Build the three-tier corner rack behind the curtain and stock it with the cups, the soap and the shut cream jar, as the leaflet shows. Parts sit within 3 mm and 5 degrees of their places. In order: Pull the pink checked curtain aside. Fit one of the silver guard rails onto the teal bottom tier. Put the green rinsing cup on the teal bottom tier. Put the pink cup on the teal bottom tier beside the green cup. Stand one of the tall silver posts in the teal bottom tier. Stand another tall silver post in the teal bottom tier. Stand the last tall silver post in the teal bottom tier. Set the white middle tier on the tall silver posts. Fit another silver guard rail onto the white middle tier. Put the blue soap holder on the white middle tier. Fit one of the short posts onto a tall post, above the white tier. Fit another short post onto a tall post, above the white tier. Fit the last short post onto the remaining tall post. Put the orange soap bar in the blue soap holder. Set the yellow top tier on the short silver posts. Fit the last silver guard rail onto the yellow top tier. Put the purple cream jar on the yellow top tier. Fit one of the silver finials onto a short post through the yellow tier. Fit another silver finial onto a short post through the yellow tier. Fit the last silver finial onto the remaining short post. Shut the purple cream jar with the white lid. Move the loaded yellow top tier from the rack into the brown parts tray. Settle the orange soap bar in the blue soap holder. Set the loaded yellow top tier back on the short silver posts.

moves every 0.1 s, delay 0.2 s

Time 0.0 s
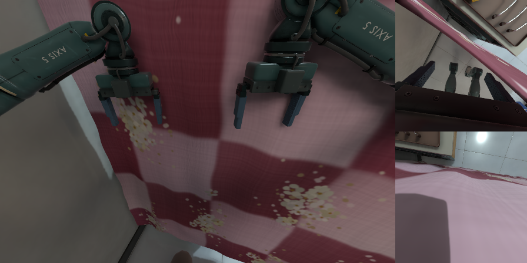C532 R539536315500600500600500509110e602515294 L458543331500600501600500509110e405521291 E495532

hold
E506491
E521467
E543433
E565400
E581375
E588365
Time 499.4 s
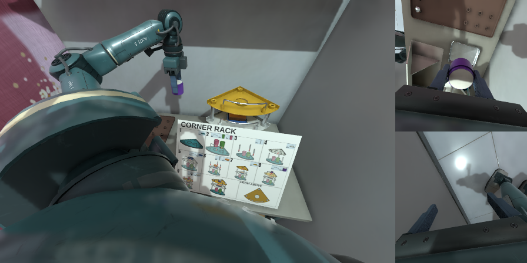C545 R559736156503600498406503535110e547606157 L482566380499600499516501599050e421534339 E552546

L542492498
L542495497
L543499496
L544500494
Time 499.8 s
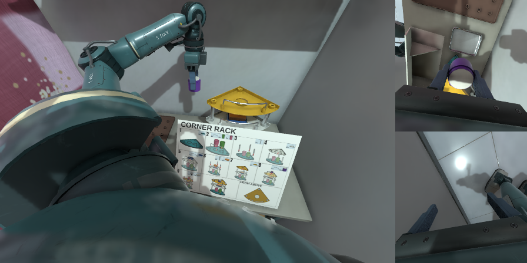C545 R559736156503600498406503535110e547606157 L500562379499600499516501599050e435532347 E552546

L543501494
L542501494e533494508
L541501494
L542499494
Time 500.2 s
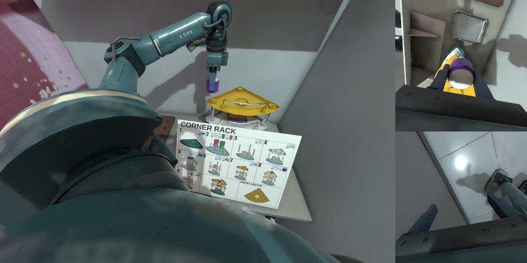C545 R559736156503600498406503535110e547606157 L518563376499600499516501599050e449531352 E552546

L544500494
L544500494
L541504495
L535509495
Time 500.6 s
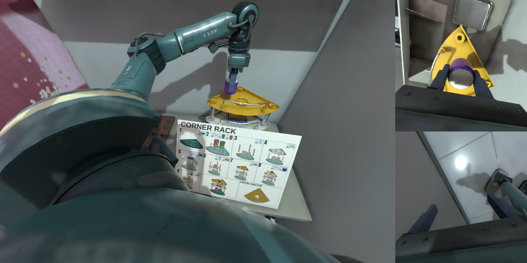C545 R559736156503600498406503535110e547606157 L537563374499600499516501599050e465529355 E552546

L521516498
L508519500
L501513500
hold
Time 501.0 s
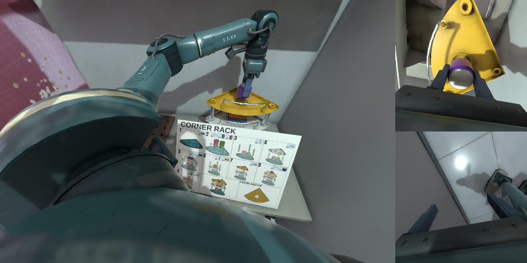C545 R559736156503600498406503535110e547606157 L549568372499600500516501599050e478529354 E552546

hold
hold
hold
L500504501
L500508501
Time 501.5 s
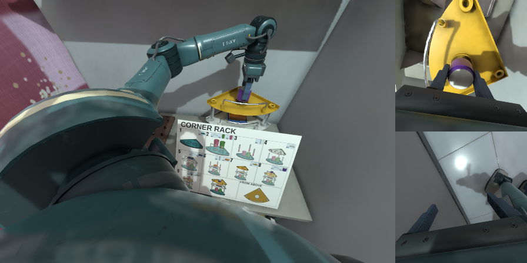C545 R559736156503600498406503535110e547606157 L549570372499600500516500599050e478531354 E552546

L500507501
hold
hold
hold
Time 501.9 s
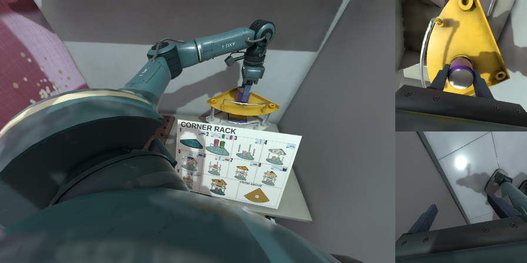C545 R559736156503600498406503535110e547606157 L549572372499600500516500599050e477532354 E552546

hold
L499500501
L498501501
hold
L499502500
L500503500
L501503500
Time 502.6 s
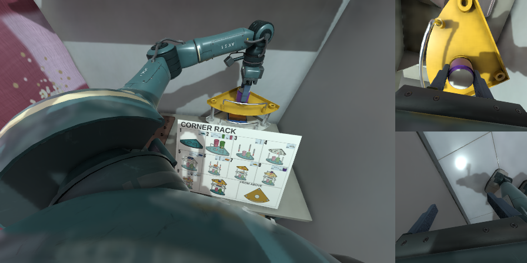C545 R559736156503600498406503535110e547606157 L549573373499600500516500599050e477532354 E552546

hold
L500501500
L499502500
hold
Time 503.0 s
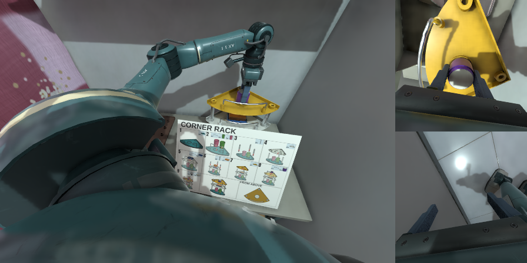C545 R559736156503600498406503535110e547606157 L549574373499600500516500599050e477532354 E552546

L500502501
L500502501
L500503500
L499503500
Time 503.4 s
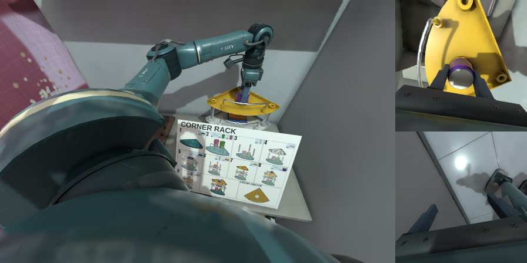C545 R559736156503600498406503535110e547606157 L549574373499600500516501599050e477533355 E552546

L500500500
hold
hold
hold
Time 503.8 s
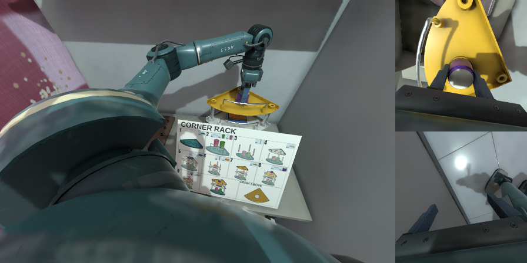C545 R559736156503600498406503535110e547606157 L549575373499600500516500599050e477533355 E552546

hold
hold
L499500500500500500516
hold
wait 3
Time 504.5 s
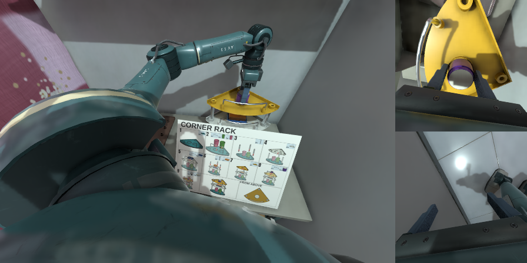C545 R559736156503600498406503535110e547606157 L548575373499600500516500599061e477533355 E552546

hold
L501490500
L500479500
L493471500
L484470500501500500500
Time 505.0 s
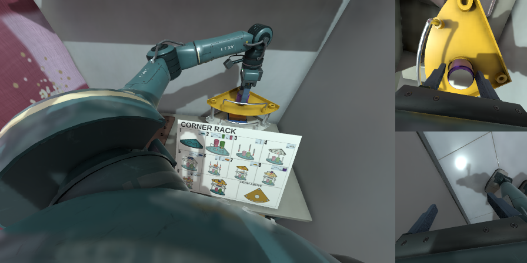C545 R559736156503600498406503535110e547606157 L548574373499600500516500599066e477532354 E552546

L469479500501501500500
L457490501500502500472
L452497503499503500500
L453498504499503500500
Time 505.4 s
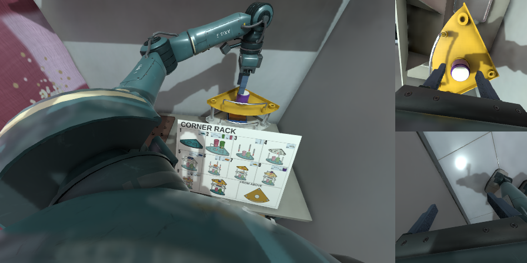C545 R559736156503600498406503535110e547606157 L542562373500600501517499599066e471529355 E552546

L452499503500503500500
L449499501500503501500
L447499500500503501500
L448499500500503500500
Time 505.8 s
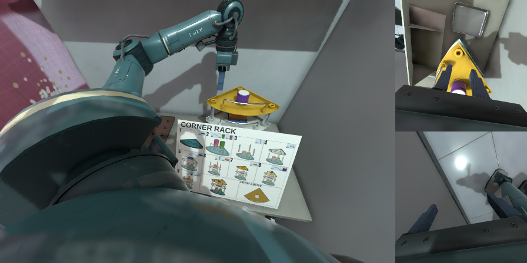C545 R559736156503600498406503535110e547606157 L521561374500600501521499598038e453530353 E552546

L449501501499503500500
L450504501499503501500
L452510498500505501500
L454516495500506500500
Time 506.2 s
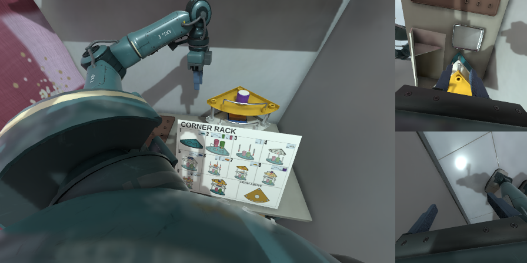C545 R559736156503600498406503535110e547606157 L499561375500600501525499597038e434532347 E552546

L455521492500506500500
L456524491500507501500e466506469
L456523491500507501500
L456521490499507500500
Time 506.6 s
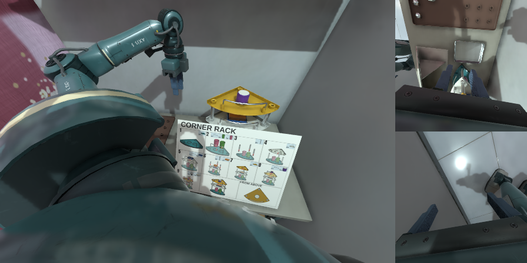C545 R559736156503600498406503535110e547606157 L479567373500600501533499595038e417534335 E552546

L456522489499507500500
L458524488500507500500e476504463
L458525488500507500500e479506462
L457526487500507500500e481505462
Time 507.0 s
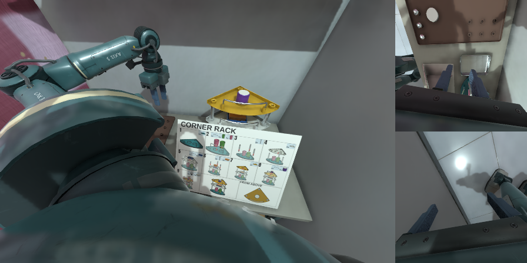C545 R559735156503600498406503534110e547606156 L460577369500600500543500591038e405536321 E552546

L458526485500507500500e484503461
L461525482500508500500e486502461
L466526477500509500500e489502461
L471528472500510501500e491503460
